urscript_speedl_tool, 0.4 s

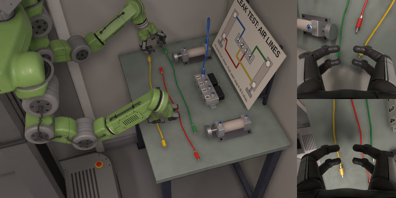R -14 1238 915, 9 92 39, 99 -13 8, 28, tips 18 -22 130, 18 22 130, -18 22 130, -18 -22 130. L -40 1236 1337, 36 93 -3, -86 31 -40, 28, tips 19 22 130, 18 -22 130, -18 -22 130, -18 22 131. Base. Camera 1316, -5 77 63, 100 6 0

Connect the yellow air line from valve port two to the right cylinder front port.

speedl(in_tool([-0.080, -0.065, 0.010, 0.29, -0.69, -0.20]), a=5) # right
rq_move(198) # right
set_thumb([0.000, 0.000, 0.000]) # right
set_index([0.000, 0.000, 0.000]) # right
set_middle([0.000, 0.000, 0.000]) # right
set_ring([0.000, 0.000, 0.000]) # right
speedl(in_tool([-0.038, 0.094, 0.018, -0.61, -0.24, 0.58]), a=5) # left
rq_move(198) # left
set_thumb([0.000, 0.000, 0.000]) # left
set_index([0.000, 0.000, 0.000]) # left
set_middle([0.000, 0.000, 0.000]) # left
set_ring([0.000, 0.000, 0.000]) # left
set_base([0.000, 0.000, 0.000])
